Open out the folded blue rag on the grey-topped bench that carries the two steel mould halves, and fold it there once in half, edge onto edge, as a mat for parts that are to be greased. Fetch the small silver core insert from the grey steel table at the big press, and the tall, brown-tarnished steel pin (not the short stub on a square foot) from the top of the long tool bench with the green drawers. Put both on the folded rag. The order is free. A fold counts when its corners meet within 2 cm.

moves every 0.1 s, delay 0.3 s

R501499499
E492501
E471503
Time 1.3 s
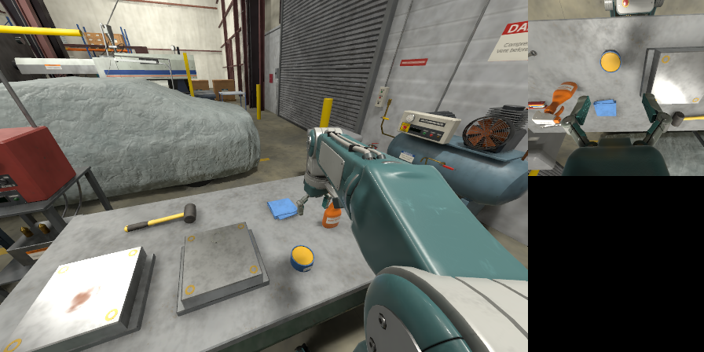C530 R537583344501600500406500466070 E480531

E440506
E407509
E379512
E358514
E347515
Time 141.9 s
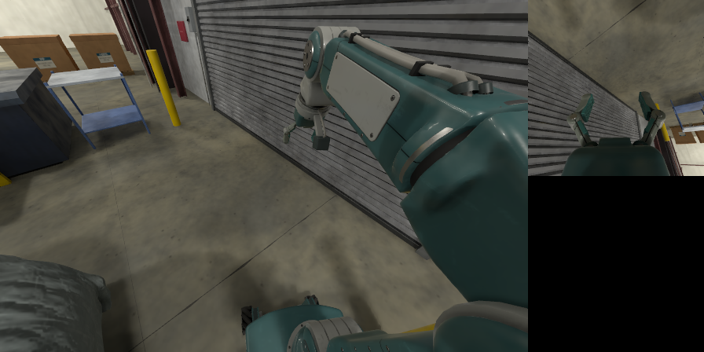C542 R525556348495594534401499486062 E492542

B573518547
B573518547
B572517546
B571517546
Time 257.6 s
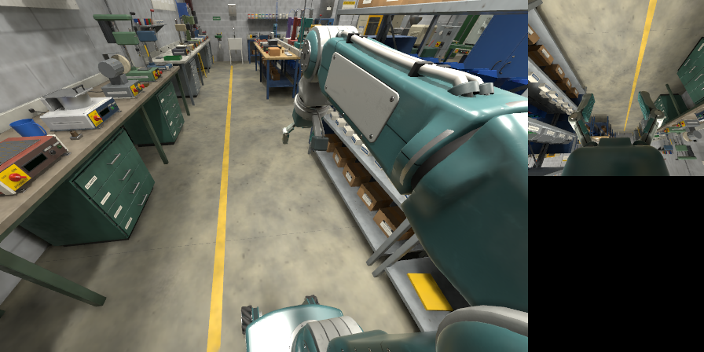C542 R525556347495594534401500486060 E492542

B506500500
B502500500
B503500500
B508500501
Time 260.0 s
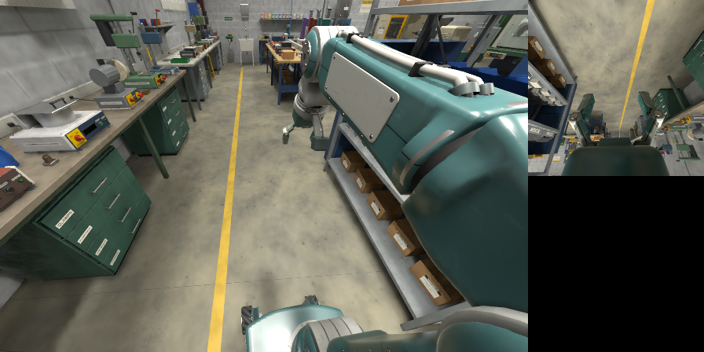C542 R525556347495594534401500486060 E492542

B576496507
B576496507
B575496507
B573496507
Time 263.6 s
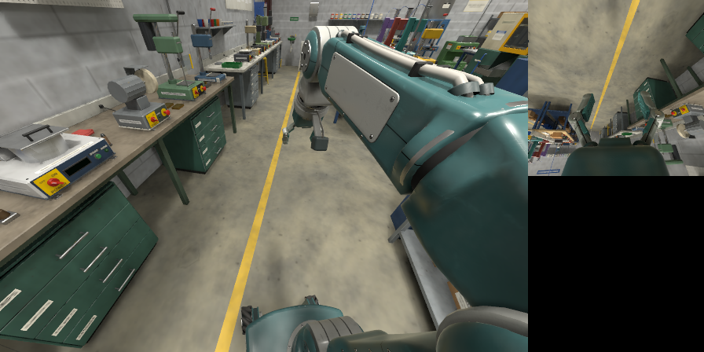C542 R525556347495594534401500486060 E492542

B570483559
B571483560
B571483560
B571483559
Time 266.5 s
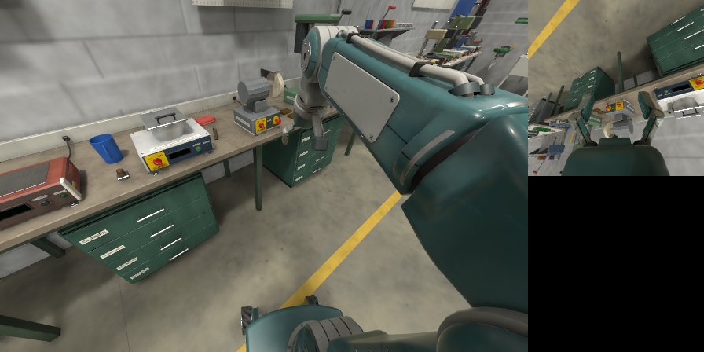C542 R525556347496594534401500486060 E492542

B549480529
B554479532
B558477534
B562475537
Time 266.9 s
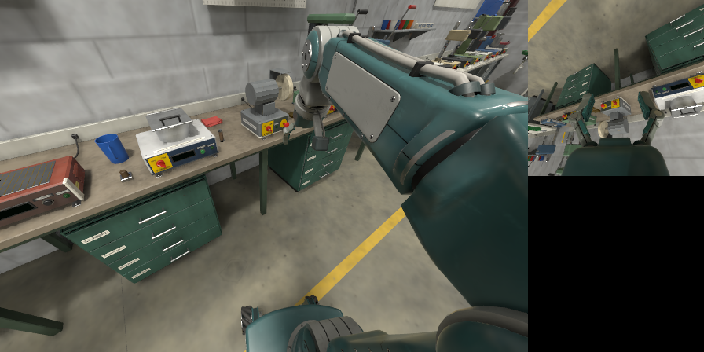C542 R525556347495594534401500486060 E492542

B565474539
B566474539
B567474539
B567474540
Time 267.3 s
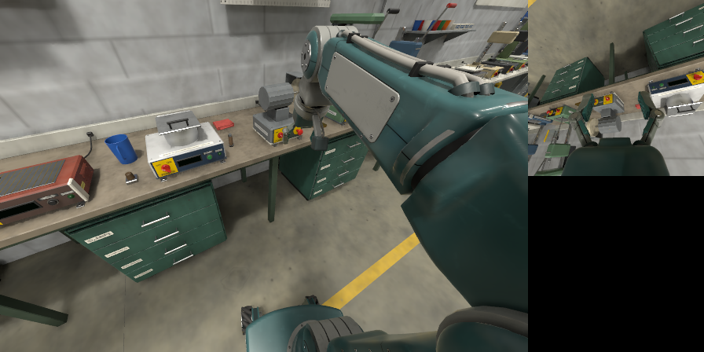C542 R525556347496594534401500486060 E492542

B566474540
B564474538
B562475536
B559476535
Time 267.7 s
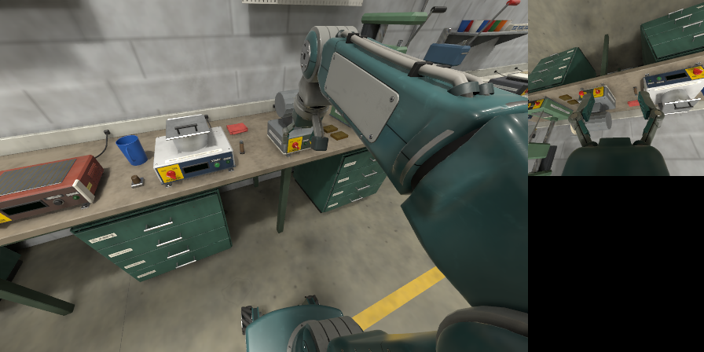C542 R525556347495594534401500486060 E492542

B554478533
B549480529
B544482526
B538485523
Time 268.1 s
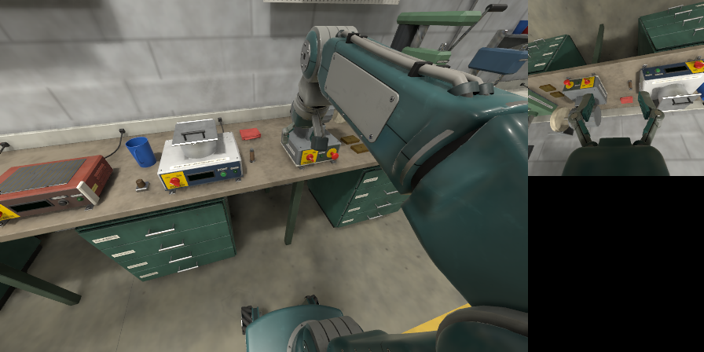C542 R525556347495594534401500486060 E492542

B531487519
B524490514
B516493510
B509496506
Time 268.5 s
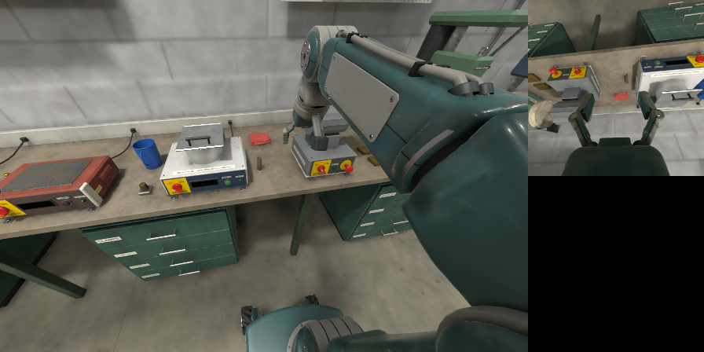C542 R524556347495594534401500486060 E492542

hold
hold
hold
R494512514501499500497
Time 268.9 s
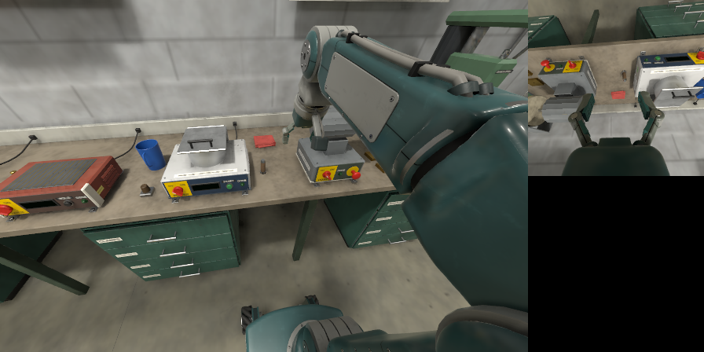C542 R525556347495594534401500486060 E492542

R490526529501499500495
R488533536501499500500
R488532534
R488532534502499501500
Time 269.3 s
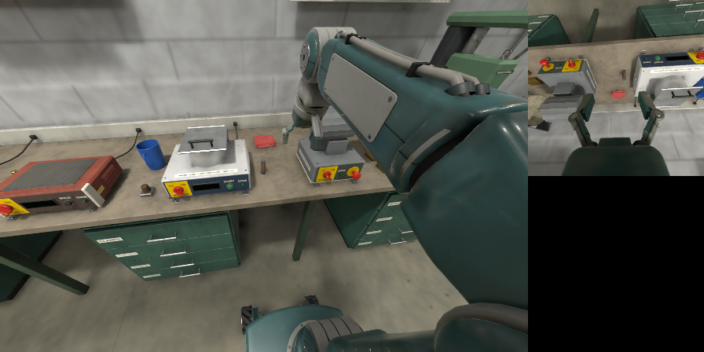C542 R524558350495594534401500486059 E492542

R488531535502498501496
R488531535
R488532535502499500500
R488531534502499500500
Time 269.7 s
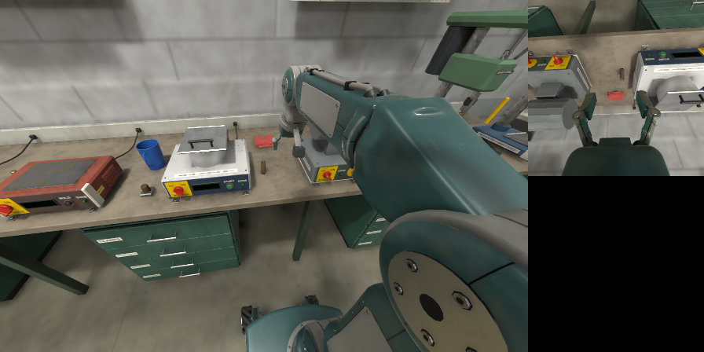C542 R518572365495593535401500484055 E492542

R488531534502498501497
R488531535502498501500
R488531535502499501500
R488531535502499500500
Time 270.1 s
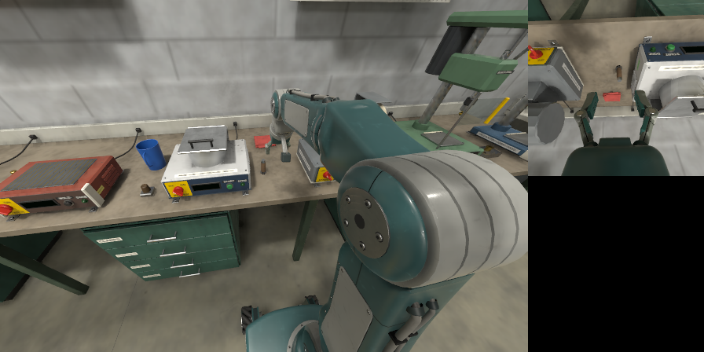C542 R512588382494593537402500482050 E492542

R488531534502499500496
R488531534502499501500
R488531535502499501500
R488531535502498500500
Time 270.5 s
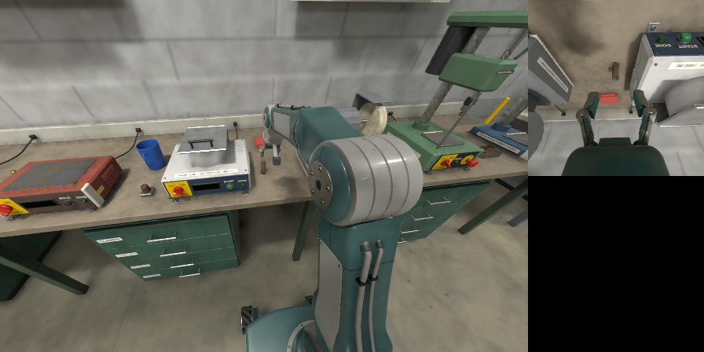C542 R506602397492592538402500480047 E492542

R489529532502498500500
R493517520502499501500
R498505507502500501497
hold
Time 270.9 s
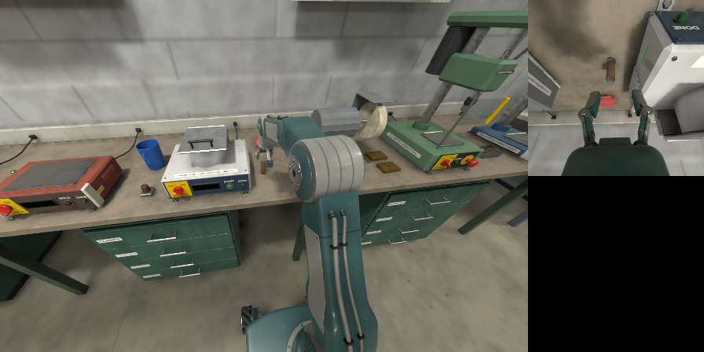C542 R501616412491591540403501477044 E492542

R501498499500500500500
R501498499
hold
hold
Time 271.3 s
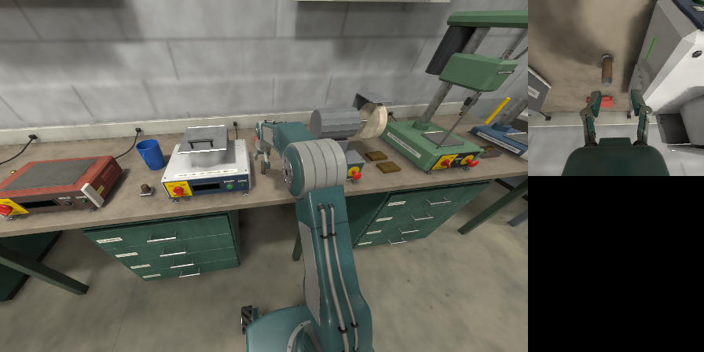C542 R500620416490591541403500477041 E492542

hold
R506515513500500500504
R510530525
R509535524
R505527517
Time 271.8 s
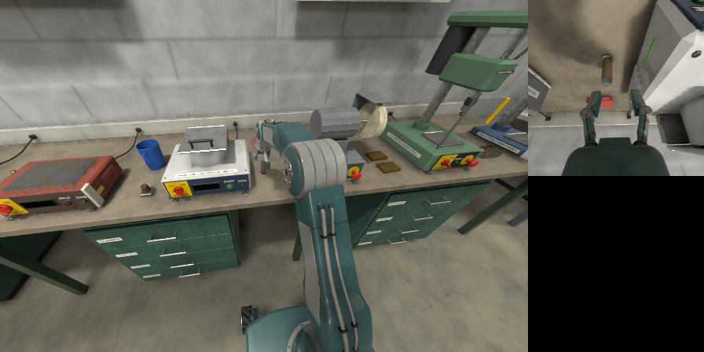C542 R500620416491591541403500477041 E492542

R501524513
R499522511
R498522510
R498520509
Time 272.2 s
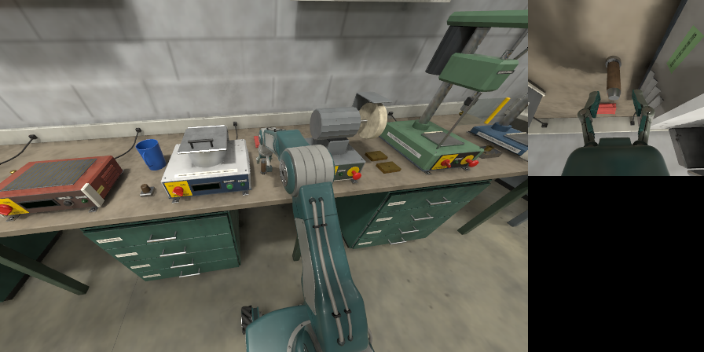C542 R502633425491591541403500477045 E492542

R500512505
R501503501
hold
R501498499500500500460
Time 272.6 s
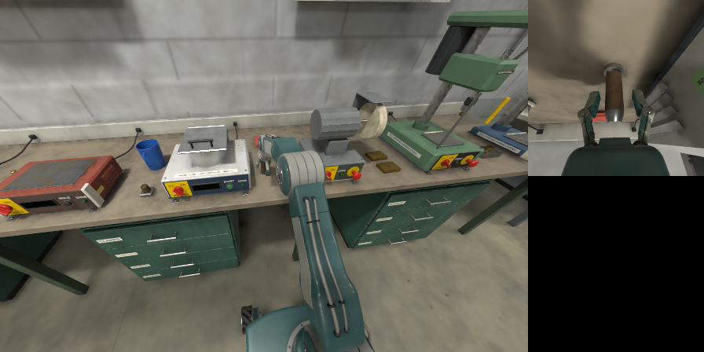C542 R501643430491591541403500477045 E492542

R501498499500500500460
R501498499500500500460
R501499499500500500466
R500499499
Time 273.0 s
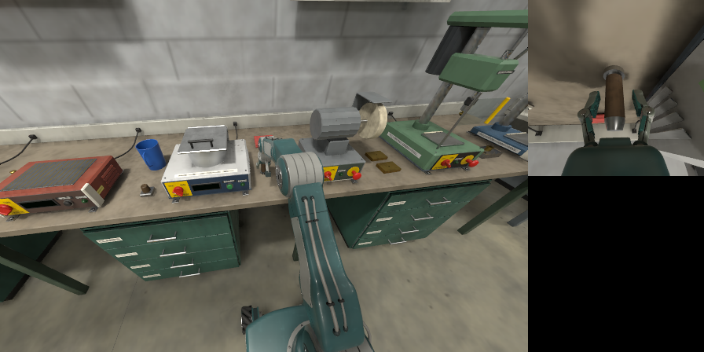C542 R501644430491591541403500477044 E492542

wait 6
R501499499
hold
hold
R501476499
